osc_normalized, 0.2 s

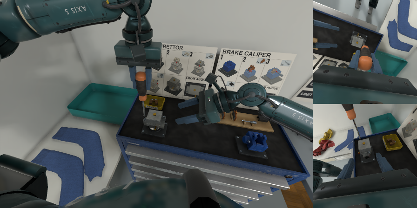R 433 15 125, -3 83 -56, 100 3 0, 66. L 416 146 235, -1 1 -100, -13 99 1, 29. Base. Head 15 44. Camera 109 21 472, 69 18 -70, 25 -97 0

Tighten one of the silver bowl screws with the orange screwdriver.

[0.000, 0.000, 0.000, 0.000, 0.000, 0.000, -0.19, -0.001, 0.002, -0.009, -0.008, -0.004, 0.625, 1.00, 0.000, 0.000, 0.000, 0.000, 0.000]
